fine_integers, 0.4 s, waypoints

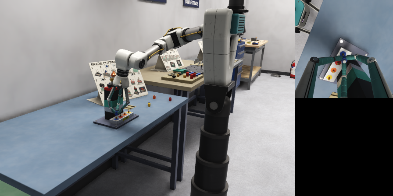R 531 -29 78, 17 0 -98, 98 -1 17, 12, tips 0 -11 198, 11 6 199, -11 7 199. Base. Camera -234 1026 548, 46 -84 -29, -87 -49 3
53054,-2917,7756,21403,21187,1861,1156,0,-1096,19829,1095,618,19888,-1095,700,19853,0,0,0

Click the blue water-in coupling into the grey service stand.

53154,-2623,7352,21322,21258,1873,1996,0,963,19025,-1912,-964,18389,1759,-935,18456,2,-3,2
